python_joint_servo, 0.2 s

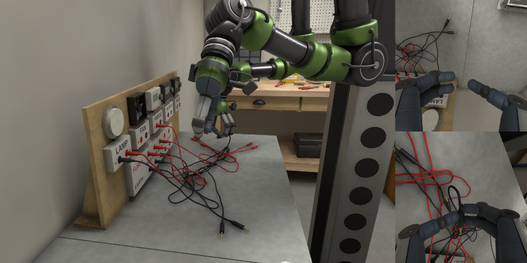R joints -35 -17 107 -18 -80 -99, 306 -43 909, -19 31 -93, -71 62 35, 4, tips 0 -11 127, 12 10 129, -12 10 130. L joints 28 -24 137 -29 -83 -117, 315 389 1075, 22 0 -97, 0 100 0, 20, tips 0 19 129, 12 -18 130, -12 -18 130. Torso joints 809. Base. Camera 225 874 1252, 18 -93 -33, -98 -18 -2
right.servo_j([-0.610, -0.303, 1.867, -0.317, -1.402, -1.732])
right.gripper.move(0.004)
right.move_thumb(0.000, -0.011, 0.127)
right.move_index(0.012, 0.010, 0.129)
right.move_middle(-0.012, 0.010, 0.130)
left.servo_j([0.486, -0.426, 2.399, -0.514, -1.450, -2.047])
left.gripper.move(0.020)
left.move_thumb(0.000, 0.019, 0.129)
left.move_index(0.012, -0.018, 0.130)
left.move_middle(-0.012, -0.018, 0.130)
torso.move(0.809)
base.move(0.000, 0.000, 0.000)

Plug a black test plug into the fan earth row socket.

right.servo_j([-0.365, -0.217, 1.740, -0.267, -1.388, -1.675])
right.gripper.move(0.000)
right.move_thumb(0.000, -0.004, 0.123)
right.move_index(0.012, 0.005, 0.126)
right.move_middle(-0.012, 0.002, 0.126)
left.servo_j([0.485, -0.425, 2.398, -0.515, -1.451, -2.046])
left.move_index(0.012, -0.019, 0.130)
left.move_middle(-0.012, -0.019, 0.130)
